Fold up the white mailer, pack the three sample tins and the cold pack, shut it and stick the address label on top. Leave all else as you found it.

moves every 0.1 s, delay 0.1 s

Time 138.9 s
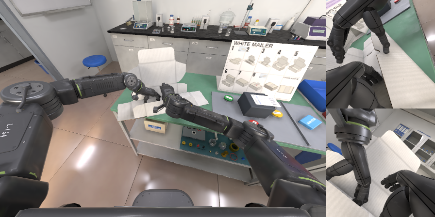C548 R498601361488583554482444581081t513491603i518589604m504590605r489590602l476587586e578592293 L482616359501600501408501462062t512498605i517425606m503421605r490420602l477421590e411555300 E500548

hold
hold
hold
hold
hold
hold
Rt503502500
hold
hold
hold
hold
hold
hold
hold
hold
hold
hold
hold
hold
hold
hold
hold
hold
hold
hold
hold
Rt502502501
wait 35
Rt503502501
hold
hold
hold
hold
Rt502502500
hold
hold
hold
Rt502502501
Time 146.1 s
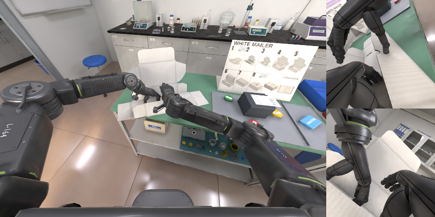C548 R498601361488583554482444581081t513491603i518589604m504590605r489590602l476587586e578592293 L482616359501600501408501462062t512498605i517425606m503421605r490420602l477421590e411555300 E500548

Rt502502500
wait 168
Rt502501500
hold
hold
hold
hold
hold
hold
hold
hold
hold
hold
hold
hold
hold
hold
hold
hold
Rt503501500
hold
hold
hold
hold
hold
hold
hold
hold
hold
hold
hold
hold
hold
hold
hold
hold
hold
hold
hold
hold
hold
hold
hold
hold
hold
hold
hold
hold
hold
hold
hold
Rt502502501
hold
hold
hold
hold
hold
hold
hold
hold
hold
hold
hold
hold
hold
hold
hold
hold
hold
hold
hold
hold
hold
hold
hold
hold
hold
hold
hold
hold
hold
hold
hold
hold
hold
hold
hold
hold
hold
hold
hold
hold
hold
hold
hold
hold
hold
hold
hold
hold
hold
R500503502
R500504503
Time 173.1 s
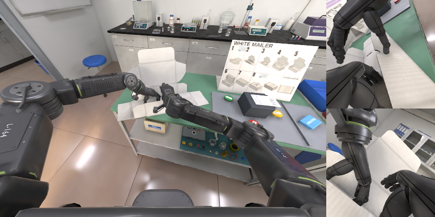C548 R498602361488583554482444581081t514492603i518589604m504590605r489590602l476587586e578592293 L482616359501600501408501462063t512498605i517425606m503421605r490420602l477421590e411555300 E500548

R499505503
R499505503
R499506504
R499506504
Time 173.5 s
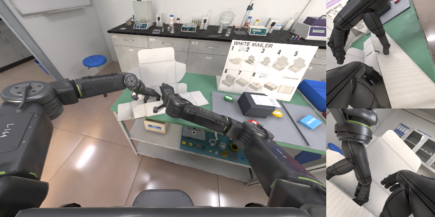C548 R498602361488583554482445581081t514492603i518589604m504590605r489590602l476587586e578592293 L482616359501600501408501462063t512498605i517425606m503421605r490420602l477421590e411555300 E500548

R500501501500500500500 L498513498
hold
hold
hold
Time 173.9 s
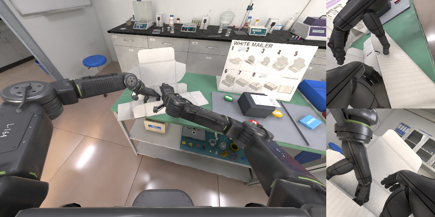C548 R498602361488584553482445582081t514492603i518589604m504590605r489590602l476587586e578592293 L482616359501600501408501462063t512498605i517425606m503421605r490420602l477421590e411555300 E500548

Rt501501500
hold
hold
hold
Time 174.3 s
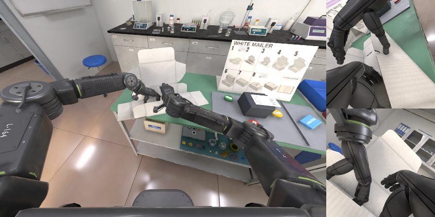C548 R498602361488584554482445582081t514492602i518589604m504590605r489590602l476587586e578592293 L482616359500600501408501462063t512498605i517424606m503421605r490420602l477421590e411555300 E500548

R501500498502501500500
R502497496
R504494492
R506493489501500500500
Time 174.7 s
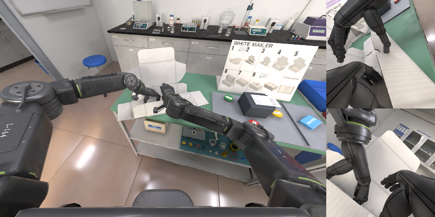C548 R499601359488583555483444581081t514492602i518589604m504590605r489590602l476587586e579592292 L482616359500600501408501462063t512498605i517424606m503421605r490420602l477421590e411555300 E500548

R508493486501499500500
R510494484501497499500
R512496484500496499500t499501500
R514499485498495499500t498501500
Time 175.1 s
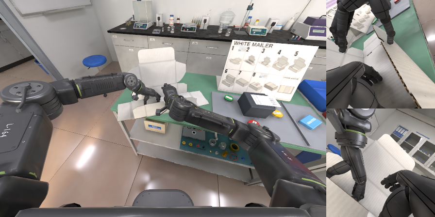C548 R502598354487582555480443580081t516492602i518589604m504590605r489590602l476587586e583592290 L482616359500600501408501462063t512498605i517424606m503421605r490420602l477421590e411555300 E500548

R515502487497494499500
R516503488496494499500
R517504489495494499500t498498501
R517505491494495498500t499497501
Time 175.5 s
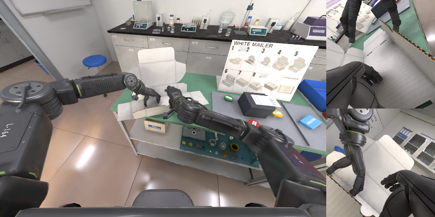C548 R507599350485585551475447581081t513492603i518589604m504590605r489590602l476587586e591590287 L482616359500600501408501462063t512498605i517424606m503421605r490420602l477421590e411555300 E500548

R514506493494496498500e518489493
R511505496495497498500
hold
R503502499
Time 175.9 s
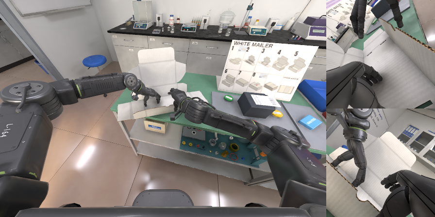C548 R511601348485588546470452582081t513490603i518589604m504590605r489590602l476587586e596587285 L482616359500600501408501462063t512498605i517424606m503421605r490420602l477421590e411555300 E500548

hold
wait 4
R499501501
R499501502
hold
